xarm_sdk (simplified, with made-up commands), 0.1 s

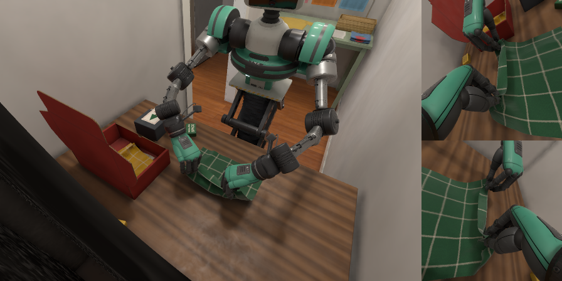R 602 -8 100, 2 4 -100, 38 92 5, 0, tips 14 35 126, 22 50 125, 4 50 127, -13 47 121, -27 49 110. L 605 148 102, 3 -5 -100, -38 92 -6, 0, tips 15 -38 126, 21 -51 126, 4 -50 126, -13 -47 122, -28 -49 109. Base. Camera 981 262 694, -63 -34 -70, -50 86 4
right.set_servo_cartesian([602.3, -8.2, 100.3, 177.1, 0.3, 157.5])
right.set_gripper_position(0)
right.move_thumb(14.1, 35.2, 125.6)
right.move_index(21.7, 49.6, 125.5)
right.move_middle(4.2, 49.7, 126.8)
right.move_ring(-12.7, 46.8, 121.2)
right.move_little(-27.1, 48.9, 109.6)
left.set_servo_cartesian([605.0, 148.3, 102.4, -176.7, 0.3, -157.8])
left.set_gripper_position(0)
left.move_thumb(15.0, -37.8, 125.5)
left.move_index(21.5, -50.6, 125.7)
left.move_middle(3.5, -49.9, 125.5)
left.move_ring(-12.6, -46.7, 121.9)
left.move_little(-27.5, -48.8, 109.3)
base.move(0.0, 0.0, 0.0)

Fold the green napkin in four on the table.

right.set_servo_cartesian([598.6, -8.4, 100.8, 177.2, 0.3, 157.5])
right.move_thumb(16.3, 51.2, 120.7)
right.move_index(20.5, 42.4, 123.0)
right.move_middle(4.6, 44.2, 124.1)
right.move_ring(-12.6, 46.6, 121.1)
right.move_little(-27.0, 48.9, 109.6)
left.set_servo_cartesian([600.8, 148.6, 103.0, -176.7, 0.3, -158.0])
left.set_gripper_position(4)
left.move_thumb(16.1, -52.4, 120.4)
left.move_index(20.3, -42.2, 122.5)
left.move_middle(4.3, -46.2, 123.3)
left.move_ring(-12.6, -46.6, 121.9)
left.move_little(-27.4, -48.4, 109.3)
base.move(0.1, 0.0, 0.0)
